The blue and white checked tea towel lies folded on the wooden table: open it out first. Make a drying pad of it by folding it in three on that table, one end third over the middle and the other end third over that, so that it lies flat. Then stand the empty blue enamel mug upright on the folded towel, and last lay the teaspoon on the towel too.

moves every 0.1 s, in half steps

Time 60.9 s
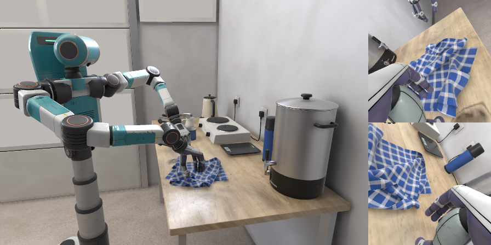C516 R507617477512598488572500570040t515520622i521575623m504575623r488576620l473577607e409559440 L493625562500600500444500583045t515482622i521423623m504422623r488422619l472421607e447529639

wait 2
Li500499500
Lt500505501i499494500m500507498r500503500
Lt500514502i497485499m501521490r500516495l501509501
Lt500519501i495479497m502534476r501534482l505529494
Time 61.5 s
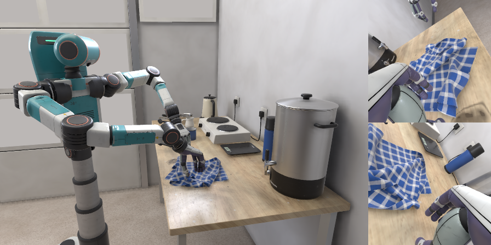C516 R507617477512598488572500570040t515520622i521575623m504575623r488576620l473577607e409559440 L493625562500600500444500583049t515488623i520416623m504431620r488427618l473423607e447529639

Lt501519500i496481496m502531469r503540465l508542477
Lt500515499m502519476r505528466l508534466
Lm501507488r503511482l505517471
Lm500503495r500502496
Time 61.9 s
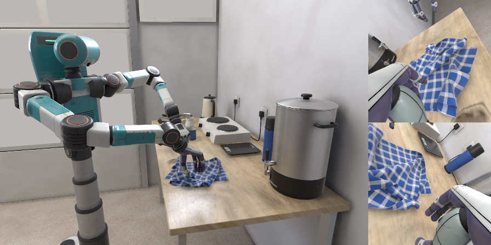C516 R507617477512598488572500570040t515520622i521575623m504575623r488576620l473577607e409559440 L493625562500600500444500583064t515508623i516397619m506463590r491467583l480467577e447529639

Lm500501497r500501497l502501495
R502502504499498498500 L500500500498494501500t500498500i499502501r500502495l501500497
R510510513498492490500 L502506504493482503500t500494500i499506502
R516518521499488483500 L502510506490474507500t500491499i499508502
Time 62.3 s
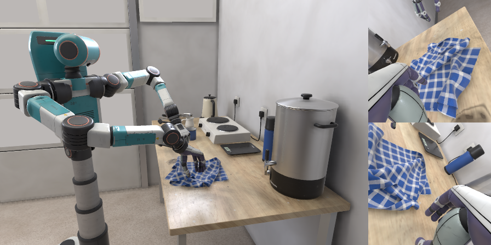C516 R509618478516598487570498572040t515520622i521575623m504575623r488576620l473577607e409560441 L493625562499600498439501579061t515507623i515399619m506464587r491469579l482467571e446530640

R517520523500486480500 L503510507488470507500t500490499i500510502r500500499
R518520521498486481500 L505510507488470507500t500490499i500510502
R519520518498486481500 L504510505490470507500t500490500
R518518521500486480500 L504512505490470507500t500490500i500505501
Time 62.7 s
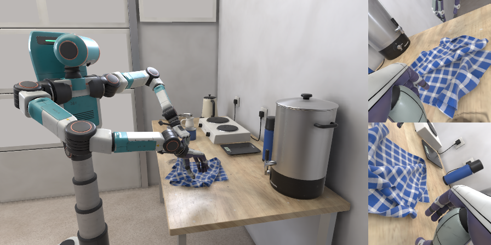C516 R513623483531595489561489579040t515520622i521575623m504575623r488576620l473577607e409566444 L494628563495599489422503563042t515494622i515411622m506464587r491469578l482467570e445531640

R518520521500486480500 L503512507488470507500t500491500i500506501
R518520521498486481500 L503510507488470507500t500496501i500508501
R518520521498488481500 L503510507490468507500t501496500i501517500m500501498r500501498l501501499
R519520522500486480500e505524531 L503512507490468507500t500505500i500502500m500500501r500500499l501500501
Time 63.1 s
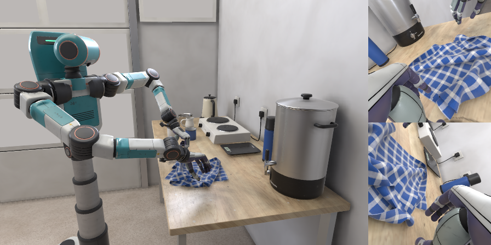C516 R518627488545589493550481584040t515520622i521575623m504575623r488576620l473577607e409572450 L495630564493598479410503543029t515487622i515422623m506464586r492469578l482468570e445533641

R519522524500486480500e506520534 L503512507488470507500t500502500i500498500m500500501
R519520522498486481500e508518538 L503512507488470507500t499500500
R519520522498486481500e510518544 L503512507488470507500t500496500
R516518517499488483500e509514540 L502510506489474505500t501492499i500507500m500500499l500500499
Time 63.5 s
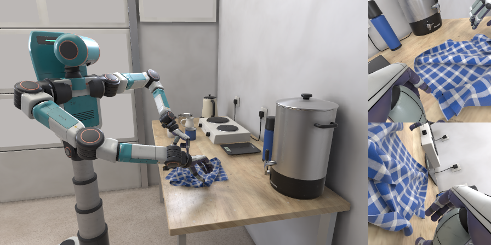C516 R522631493558582499538475589040t515520622i521575623m504575623r488576620l473577607e411577458 L496633565494595469402501521030t515487622i516420623m506464587r492469578l482468570e445535641

R508510508498494490500e505508522 L500504504494486502500t500499500i499496500m500500499l500500501
Lt500501500i500498500l500500501
Lt500494499i500503500l501500500
L499500498t502480496i502520499m500502496r500501496l501501497
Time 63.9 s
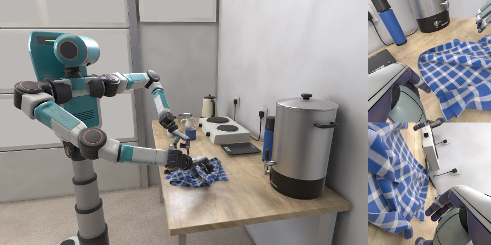C516 R523633494561579500534474590040t515520622i521575623m504575623r488576620l473577607e412578461 L496634566495594466401500515027t515484622i515420623m506464586r492469578l482468570e445535641

Lt500501500i500496500m500500501r499500500l500499500
R500502500 L499504498i499493499r500500501l500499501
R500514500 L499514492t499506502i499496500
R499524503 L499524487t499503501i499500500
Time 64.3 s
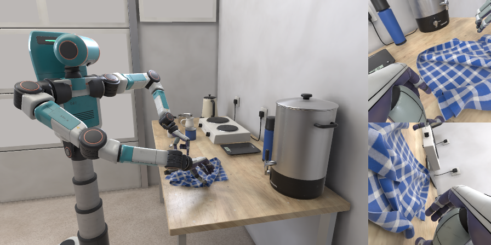C516 R524634494561579499534474590040t515520622i521575623m504575623r488576620l473577607e412578463 L496635565495594466401500515025t515482622i515422623m506464587r491469578l482467570e446536640

R500528500e508500523 L499528487t500503500i500498500
R500528500e511494526 L498528486
R501526497e514494533 L497528484
R500522500 L499524487
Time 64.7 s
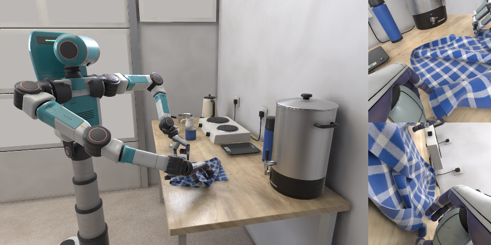C516 R524640494561579499534474590040t515520622i521575623m504575623r488576620l473577607e414578469 L496642562495594466401500515028t515485622i515420623m506464587r492469578l482467570e451540636

R499512503
hold
hold
hold
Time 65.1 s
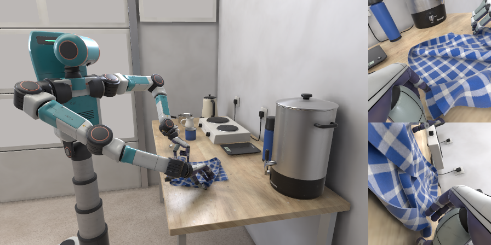C516 R524642494561579499534474590040t515520622i521575623m504575623r488576620l473577607e415578471 L496643561495594466401500515028t515485622i515420623m506464587r492469579l482467570e452541635

Rt500503500i500497500m500497500r500497500l500497500 Lt500497500i500502500
Rt500506500i500495500m500494500r500494500l500495501 Lt500495500i500504500
Ri500495500 Li500504500
Rt500505500i500495500m500494500r500494500l500494500 Li500504500
Rt500504500i500495500m500494500r500494500l500497500 Li500505500
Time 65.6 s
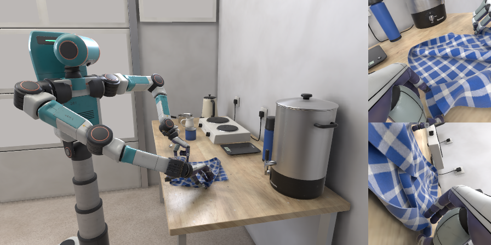C516 R524642494561579499534474590028t515526622i521570623m504568623r488569620l473571608e415578471 L496643561495594466401500515022t515480622i515424623m506464587r492469579l482467570e452541635

Rt500504500i500495500m500494500r500494500l500497500 Li500505500
Rt500505500i500495500m500494500r500494500l500495500 Lt500497500i500506500
Rt500505500i500495500m500494500r500494500l500496500 Lt500496500i500506500
Rt500505500i500495499m500494500r500494500l500496500 Lt500496500i500506499
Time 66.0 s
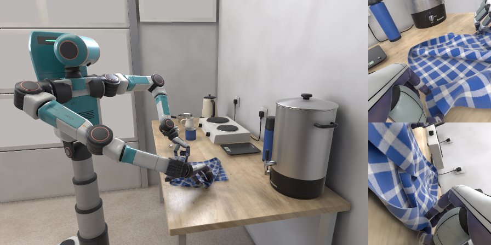C516 R524642494561579499534474590016t515531622i521563623m504561623r488561620l473566608e414578471 L496643561495594466401500515016t515478622i515431623m506464587r492469579l482467570e452541635

Rt500505500i500495499m500494500r500494500l500495500 Lt500496500i500506499
R499500498t500505500m500494500r500494500l500494500 L500500500t500496500
R500500500t500505500i500499500m500494500r500494500l500494500 Lt500496500i500499500
Rt500505500m500494500r500494500l500494499 Lt500495500i500499500
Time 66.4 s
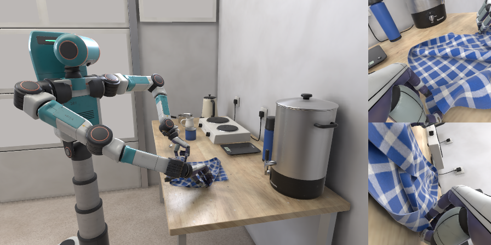C516 R523642494561579499534474590004t515537622i521559622m504553623r488554620l472560608e414578471 L496643561495594466401500515009t515473622i516436622m506464587r492469579l482467570e452541635

R501498502t500505500m500494500r500494500l500494499 Lt500495500
Rt500506499i500496499m500495499 Lt500495500i500499501
R499498498t500508499i500495499l500499500 Lt500495500i500497501
Rt500504499 Lt500495500i500494501
